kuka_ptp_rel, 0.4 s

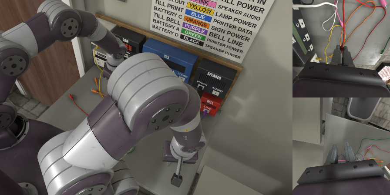R joints 31 -16 52 122 19 20 -74, 269 -285 208, 11 6 -99, -43 90 1, 24. L joints -14 37 32 74 -13 38 107, 499 114 139, 2 14 -99, -99 13 -1, 11. Torso joints 781. Base. Camera -50 -307 896, 57 26 -78, 48 -88 6

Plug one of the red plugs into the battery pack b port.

L: PTP_REL {A1 -0.47, A2 -0.26, A3 0.17, A4 0.55, A5 -8.01, A6 -4.59, A7 -17.77}
L: GRIP(0.4)
